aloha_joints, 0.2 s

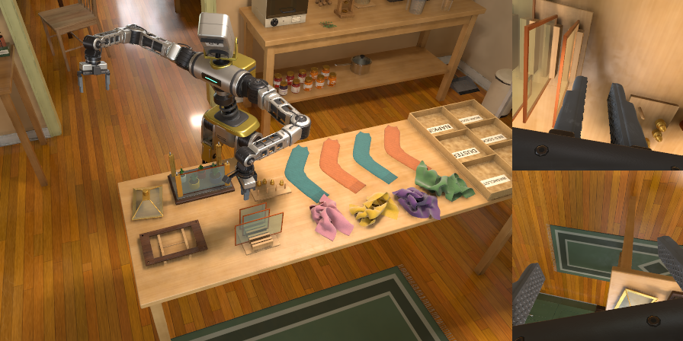R joints 137 76 -119 94 -78 89 -58, 445 -429 315, 28 9 -96, -93 27 -24, 110. L joints 88 76 -87 90 90 -91 -17, 427 451 172, 0 0 -100, -52 -85 0, 22. Torso joints 482. Base. Camera 1357 1179 1449, -58 -42 -69, -61 79 3
[1.543, 1.318, -1.522, 1.576, 1.567, -1.594, -0.295, 0.20, 2.387, 1.330, -2.082, 1.639, -1.364, 1.549, -1.019, 1.00, 0.482, 0.000, 0.000, 0.000]

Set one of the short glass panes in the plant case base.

[1.536, 1.331, -1.541, 1.468, 1.564, -1.566, -0.409, 0.20, 2.387, 1.329, -2.081, 1.636, -1.363, 1.550, -1.020, 1.00, 0.482, 0.000, 0.000, 0.000]
